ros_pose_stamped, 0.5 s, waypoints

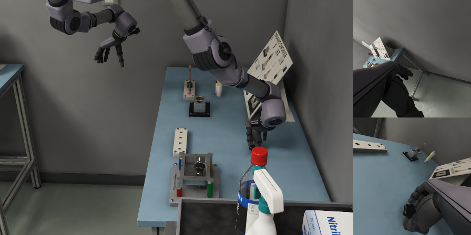R 383 -410 27, 0 0 -100, 70 71 0, 36, tips 15 21 124, 23 73 126, 5 72 125, -13 72 122, -34 74 109. L 473 367 156, -9 -3 -100, -1 -100 3, 96, tips 15 12 123, 26 -105 124, 5 -106 125, -16 -106 122, -40 -102 103. Base. Camera -900 -978 898, 71 51 -48, 58 -81 0
right_pose: {position: {x: 0.3827, y: -0.4100, z: 0.0271}, orientation: {x: 0.379, y: 0.925, z: 0.002, w: 0.000}}
right_gripper: {position: 0.0364}
right_thumb: {thumb_x: 0.0151, thumb_y: 0.0212, thumb_z: 0.1243}
right_index: {index_x: 0.0228, index_y: 0.0734, index_z: 0.1258}
right_middle: {middle_x: 0.0050, middle_y: 0.0719, middle_z: 0.1254}
right_ring: {ring_x: -0.0130, ring_y: 0.0720, ring_z: 0.1221}
right_little: {little_x: -0.0336, little_y: 0.0737, little_z: 0.1093}
left_pose: {position: {x: 0.4732, y: 0.3669, z: 0.1564}, orientation: {x: 0.999, y: -0.006, z: -0.047, w: 0.015}}
left_gripper: {position: 0.0960}
left_thumb: {thumb_x: 0.0150, thumb_y: 0.0120, thumb_z: 0.1231}
left_index: {index_x: 0.0259, index_y: -0.1054, index_z: 0.1244}
left_middle: {middle_x: 0.0050, middle_y: -0.1062, middle_z: 0.1253}
left_ring: {ring_x: -0.0161, ring_y: -0.1064, ring_z: 0.1217}
left_little: {little_x: -0.0397, little_y: -0.1020, little_z: 0.1032}
base: {forward: 0.0000, left: 0.0000, turn_left: 0.000}

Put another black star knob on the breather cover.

right_pose: {position: {x: 0.3824, y: -0.4102, z: 0.0256}, orientation: {x: 0.379, y: 0.925, z: 0.001, w: 0.001}}
right_gripper: {position: 0.0112}
right_thumb: {thumb_x: 0.0159, thumb_y: 0.0346, thumb_z: 0.1221}
right_index: {index_x: 0.0222, index_y: 0.0613, index_z: 0.1244}
right_middle: {middle_x: 0.0050, middle_y: 0.0641, middle_z: 0.1243}
right_ring: {ring_x: -0.0115, ring_y: 0.0605, ring_z: 0.1212}
right_little: {little_x: -0.0311, little_y: 0.0612, little_z: 0.1096}
left_pose: {position: {x: 0.4730, y: 0.3667, z: 0.1562}, orientation: {x: 0.999, y: -0.006, z: -0.047, w: 0.015}}
